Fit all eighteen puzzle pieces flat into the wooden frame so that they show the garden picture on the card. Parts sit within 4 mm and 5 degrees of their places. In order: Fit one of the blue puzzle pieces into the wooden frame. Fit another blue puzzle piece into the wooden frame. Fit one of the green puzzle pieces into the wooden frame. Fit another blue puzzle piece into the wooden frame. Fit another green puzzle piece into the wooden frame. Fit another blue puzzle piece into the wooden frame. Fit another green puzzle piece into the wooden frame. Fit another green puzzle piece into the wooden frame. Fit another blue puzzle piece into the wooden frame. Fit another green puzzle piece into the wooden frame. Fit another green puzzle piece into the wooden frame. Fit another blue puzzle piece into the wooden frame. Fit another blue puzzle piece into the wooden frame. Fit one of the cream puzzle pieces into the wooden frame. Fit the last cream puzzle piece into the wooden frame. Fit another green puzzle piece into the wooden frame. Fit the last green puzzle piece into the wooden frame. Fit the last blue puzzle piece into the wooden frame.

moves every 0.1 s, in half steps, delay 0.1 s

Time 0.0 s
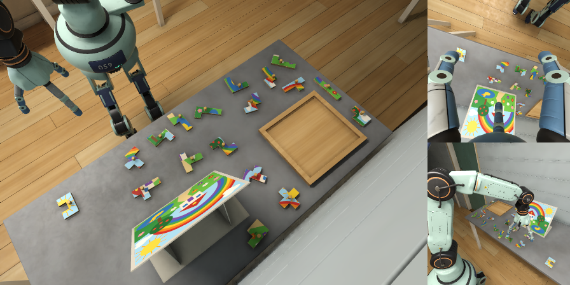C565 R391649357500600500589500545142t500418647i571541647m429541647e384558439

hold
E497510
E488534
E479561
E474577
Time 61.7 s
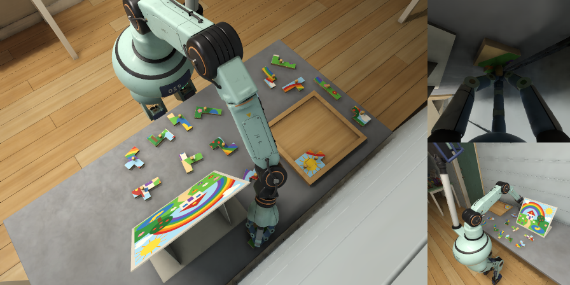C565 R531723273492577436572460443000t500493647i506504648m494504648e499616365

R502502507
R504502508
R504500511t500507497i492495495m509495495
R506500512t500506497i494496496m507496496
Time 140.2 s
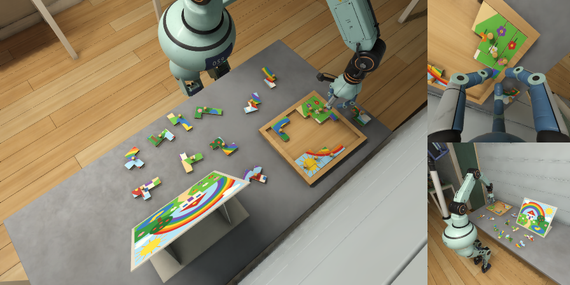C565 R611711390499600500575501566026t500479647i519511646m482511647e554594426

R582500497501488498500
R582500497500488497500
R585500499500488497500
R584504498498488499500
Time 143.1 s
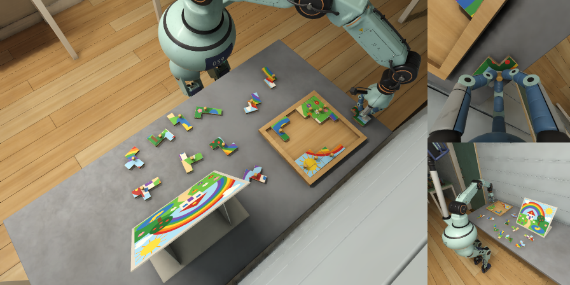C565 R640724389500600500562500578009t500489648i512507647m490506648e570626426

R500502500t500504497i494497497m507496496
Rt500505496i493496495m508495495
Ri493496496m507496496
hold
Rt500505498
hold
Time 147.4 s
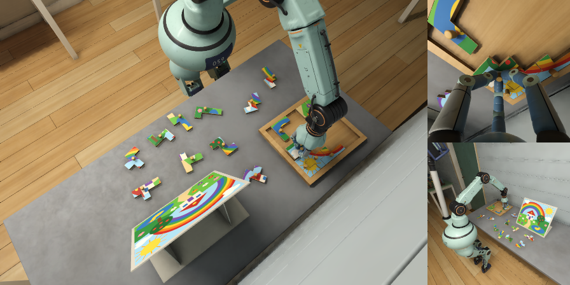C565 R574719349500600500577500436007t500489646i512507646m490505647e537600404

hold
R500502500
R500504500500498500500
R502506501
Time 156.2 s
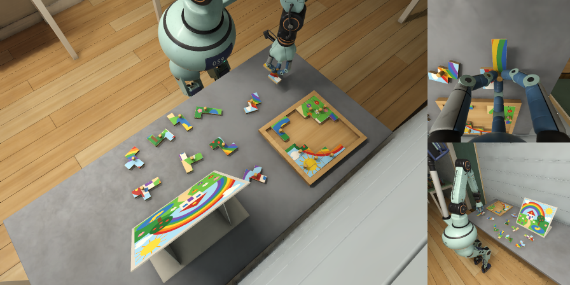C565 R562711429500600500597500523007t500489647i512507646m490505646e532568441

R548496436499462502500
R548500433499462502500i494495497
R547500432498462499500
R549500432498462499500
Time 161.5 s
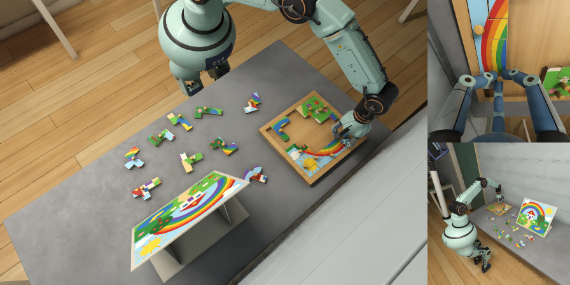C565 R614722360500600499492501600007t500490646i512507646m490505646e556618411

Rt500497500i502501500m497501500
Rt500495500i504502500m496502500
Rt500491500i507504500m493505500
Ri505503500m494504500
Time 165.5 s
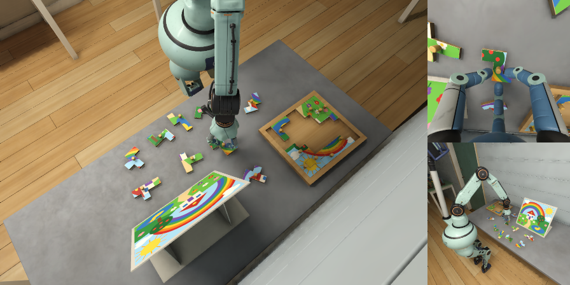C565 R505718356500600500596500529026t500479646i518510646m482510646e505582404

R500508500
R500518500
R500524500
R499524502
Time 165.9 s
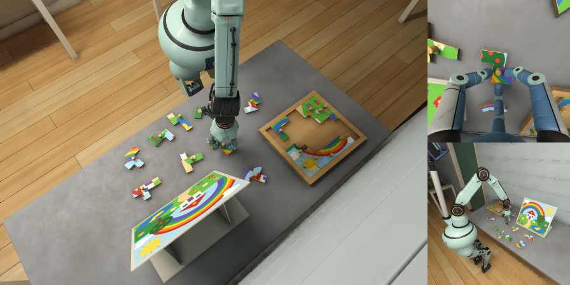C565 R505721356500600500596500529026t500479646i518510646m482510646e505584402

R499522502
R500514500
R500508500
hold
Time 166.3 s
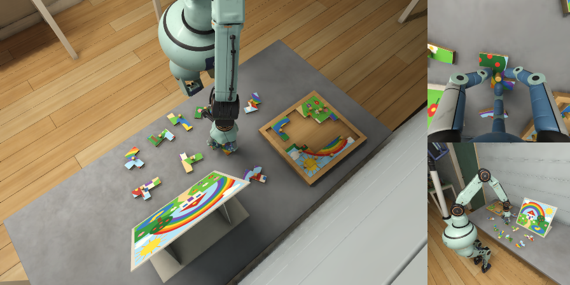C565 R505724356500600500596500529026t500479646i518510646m482510646e505587401

R500500500
hold
Rt500505500i497498500m504498500
hold
Rt500505500i496498500m504498500
Rt500505500i496498500m504498500
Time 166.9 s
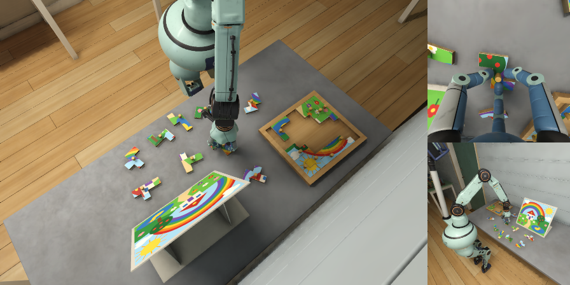C565 R505724356500600500596500529019t500483646i516509646m485509646e505587401

Rt500504500m504498500
Rt500505500i496498500m504498500
Rt500505500i496498500m504497500
Rt500503500m504497500
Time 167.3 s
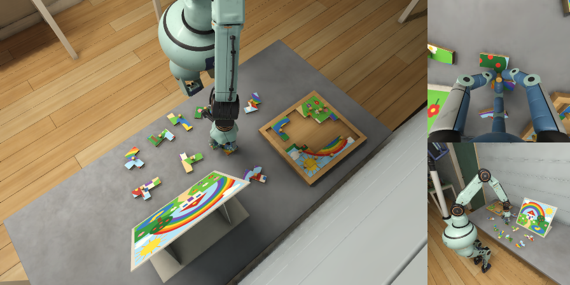C565 R505724356500600500596500529010t500488647i512507646m489507647e505587401

Rt500502499i498499499m503498498
Rt500505497i493496496m507496495
hold
Rt500505497
hold
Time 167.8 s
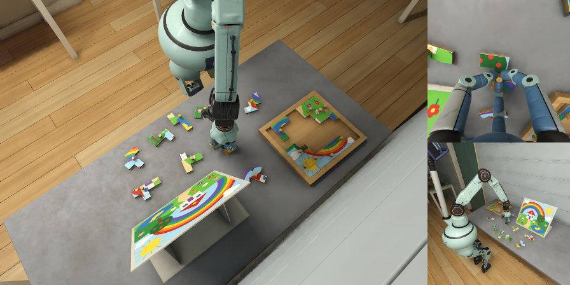C565 R505724356500600500596500529007t500489646i511506646m490506646e505587401

Ri494497497
hold
R500498500
R500494500
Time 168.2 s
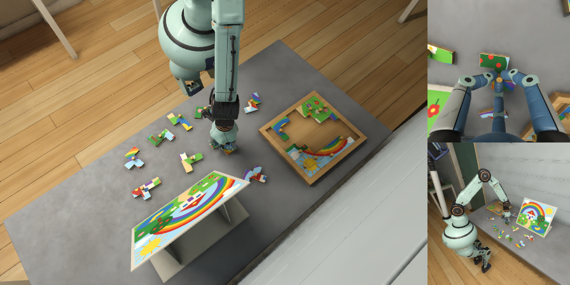C565 R505724356500600500596500529007t500489646i511506646m490506646e505587401

R500486500
R500470500
R503454500
R518446499
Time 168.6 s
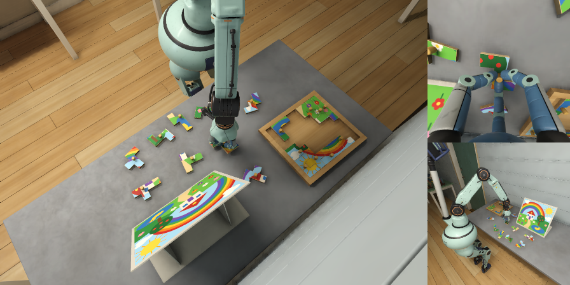C565 R506718356500600500596500529007t500489646i511506646m490506646e505582404

R542446498
R571464498500502500500
R589486497
R599496497
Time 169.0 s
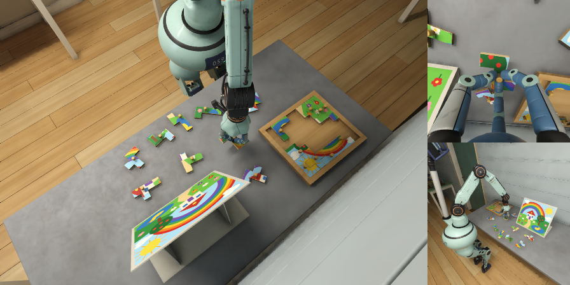C565 R520710356500600500596500528007t500489646i511506646m490506646e511579409

R600500500
R600500500501502498500
R597502501
R597502501
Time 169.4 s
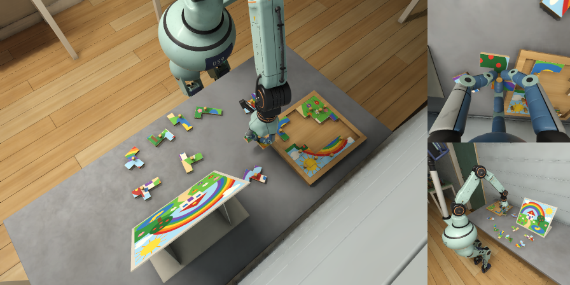C565 R541710356499600500596500527007t500489646i511506646m490506646e521582410

R598500499
R599498497
R598496499
R598498499500502500500
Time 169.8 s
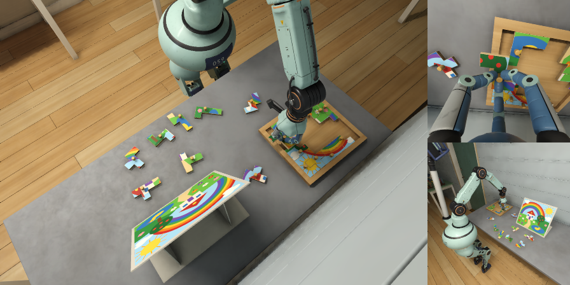C565 R563710356499600500596500527007t500489646i511506646m490506646e530588410

R598502499
R587510497
R572520499
R544532499
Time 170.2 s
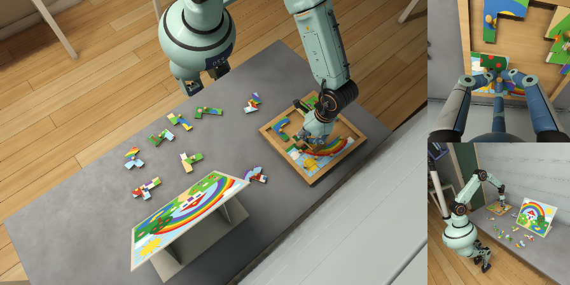C565 R582712356499600500597501526007t500489646i511506646m490506646e540596409

R517540501
R504534501
R500520500
R500510500i494496496m506497497
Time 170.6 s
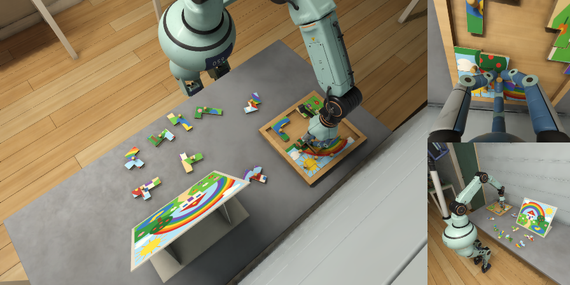C565 R585719356499600500597501526007t500489646i511506646m490506646e542601408

hold
hold
hold
R499500502500502500500
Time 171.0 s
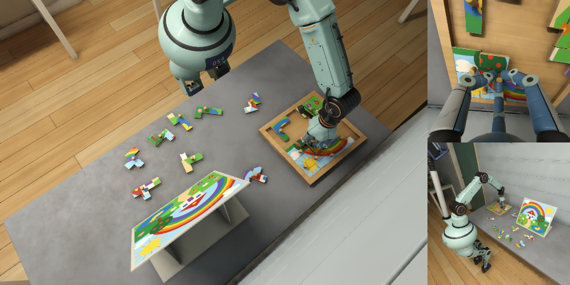C565 R585719356499600500597500526007t500489646i511506646m490506646e542601408

R498502503
R498506503
R499510502
R499512502
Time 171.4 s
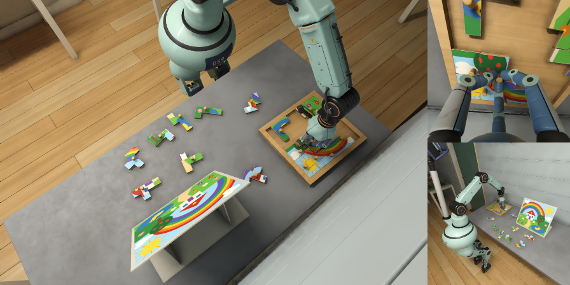C565 R584720356499600500597501525007t500489646i511506646m490506646e543602408

R500510500
hold
hold
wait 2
R501500496500502500500
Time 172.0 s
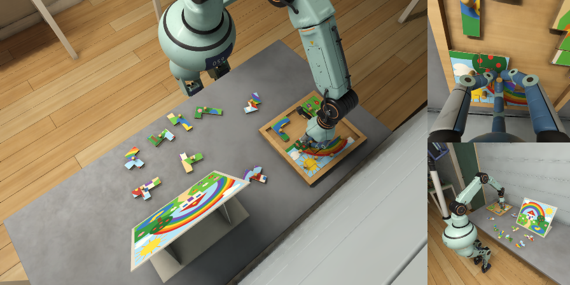C565 R584722356499600500597500525007t500489646i511506646m490506646e543602407

R501502496
R500504497
R500504500
hold
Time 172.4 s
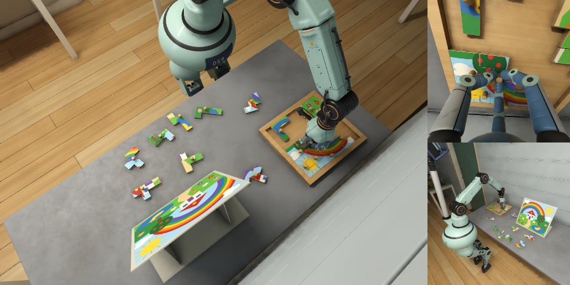C565 R584722356499600500597500524007t500489646i511506646m490506646e543603407

hold
Ri494497497
Rt500502499i497499499m503498499
Rt500499500i501500500m499500500
Rt500498500i502501500m498501500
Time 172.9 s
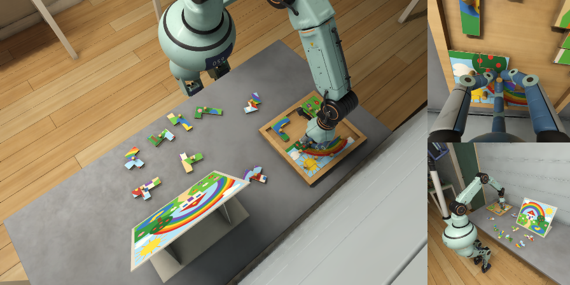C565 R584722356499600500597500524008t500489646i511506646m489507647e543603407

Rt500496500i504502500m496502500
Rt500491500i507504500m493504500
Ri505503500m494503500
Rt500495500
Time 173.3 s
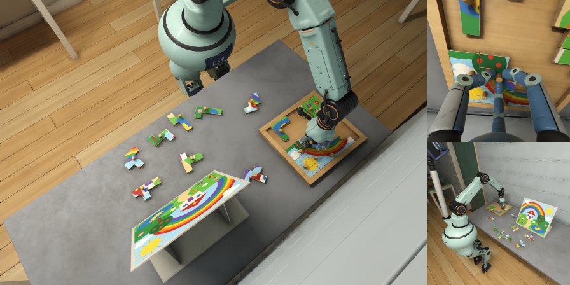C565 R584722356499600500597500524020t500482646i516509646m484509646e543603407

hold
hold
hold
R500496500i500501501
R502488501
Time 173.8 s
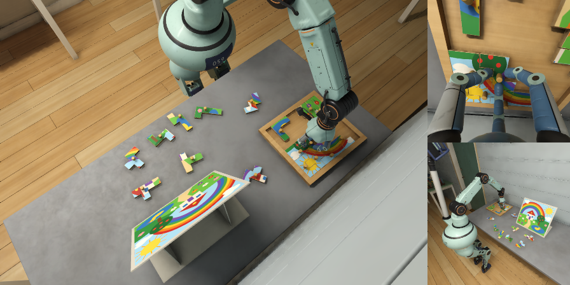C565 R584722356499600500597500524026t500479646i518510646m482510647e543603407

R499476502
R497468500
R489460501
R478458505
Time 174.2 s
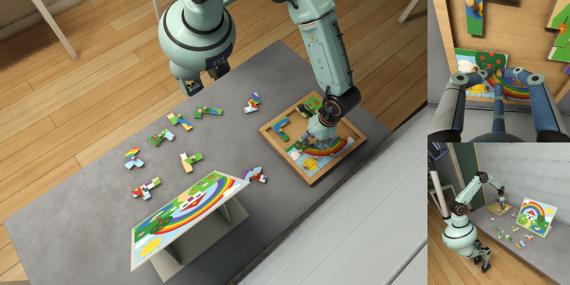C565 R583716356500600500597500524026t500479646i518511647m482510647e541598409

R457468512
R434484519
R416494522
R406496525500502500500
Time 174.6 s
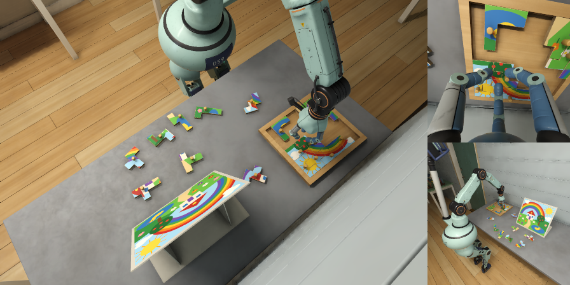C565 R570711360500600500597500524026t500479646i518511647m482511647e534589412

R403498525
R404500523
R403500525
R403498525
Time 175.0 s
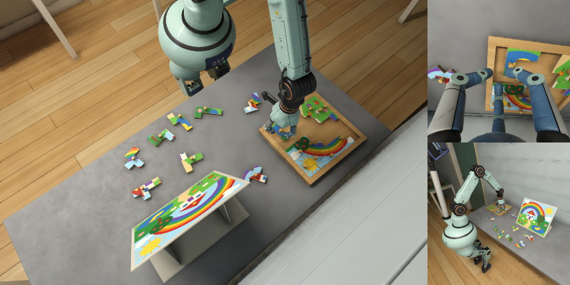C565 R548711365500600500597500524026t500479646i518511647m482510647e524580414

R406498522502502501500
R403498522
R404498523
R406500525
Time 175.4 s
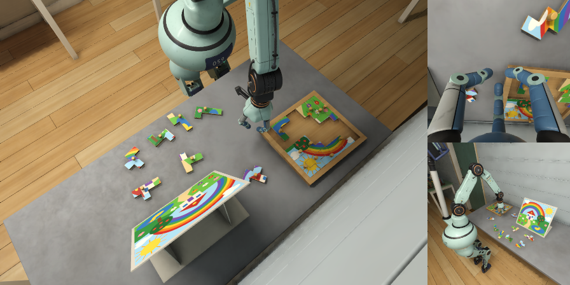C565 R527710370501600500597499523026t500479646i518511647m482510647e514575416

R406500522499502502500
R403500522
R404500523
R404500523
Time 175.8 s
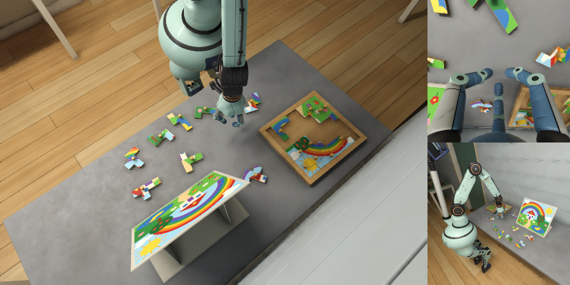C565 R506710375501600499598500522026t500479646i518511647m482510647e505571417

R406502525
R405504529502502501500
R403502528
R406502525
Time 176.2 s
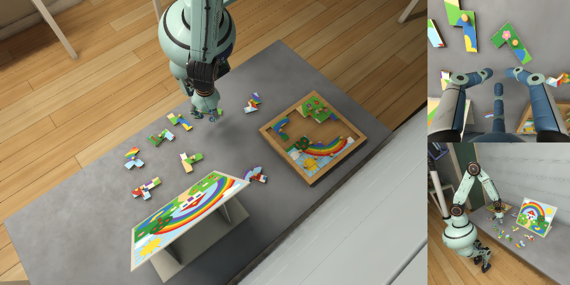C565 R485711381501600500598499521026t500479646i518511647m482510647e495570417

R412502524
R420502520
R433506516499502502500
R448516514
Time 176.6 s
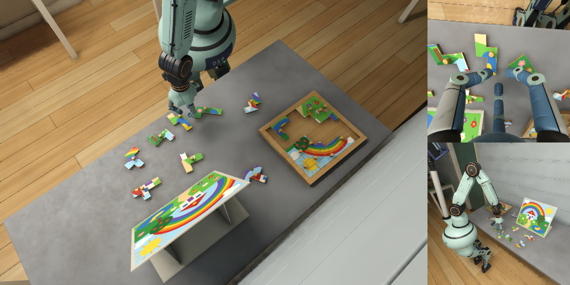C565 R468711385501600499598499521026t500479646i518511647m482510647e486570417

R470526509
R489530504502500501500
R499524502
R502516501
